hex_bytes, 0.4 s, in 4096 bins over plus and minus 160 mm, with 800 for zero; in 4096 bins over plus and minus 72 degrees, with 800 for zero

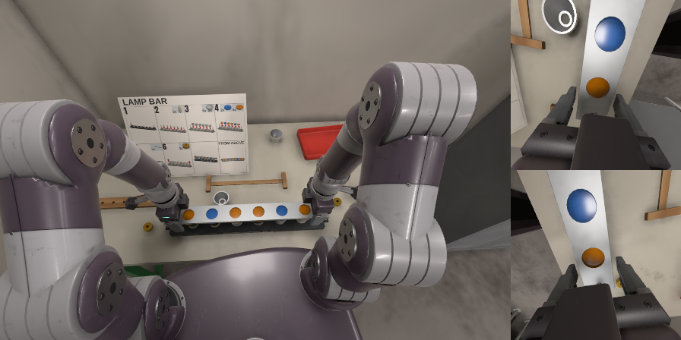R 179 650 289, 0 100 1, -5 -1 100, 73. L -231 653 268, 0 100 0, 6 0 -100, 71. Base. Camera 741, 0 83 56, 100 0 0

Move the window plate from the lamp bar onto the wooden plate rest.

7FF7F78048008008008388027EA8087FB800804834800800800
